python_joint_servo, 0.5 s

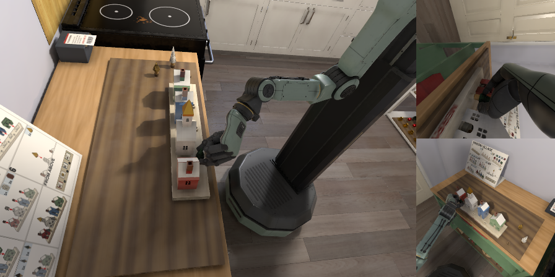R joints 8 -2 103 33 -51 -102, 639 -4 79, 71 -30 -64, 39 92 0, 13, tips 19 33 148, 21 77 150, 8 54 76, -13 52 68. Torso joints 755. Base. Camera 915 322 695, -41 -47 -78, -86 49 15
arm.servo_j([0.144, -0.037, 1.806, 0.579, -0.888, -1.780])
arm.gripper.move(0.013)
arm.move_thumb(0.019, 0.033, 0.148)
arm.move_index(0.021, 0.077, 0.150)
arm.move_middle(0.008, 0.054, 0.076)
arm.move_ring(-0.013, 0.052, 0.068)
torso.move(0.755)
base.move(0.000, 0.000, 0.000)

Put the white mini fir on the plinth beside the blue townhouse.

arm.servo_j([0.145, -0.037, 1.805, 0.579, -0.887, -1.781])
arm.gripper.move(0.027)
arm.move_thumb(0.020, 0.024, 0.148)
arm.move_index(0.020, 0.087, 0.150)
arm.move_middle(0.008, 0.053, 0.085)
arm.move_ring(-0.013, 0.048, 0.076)
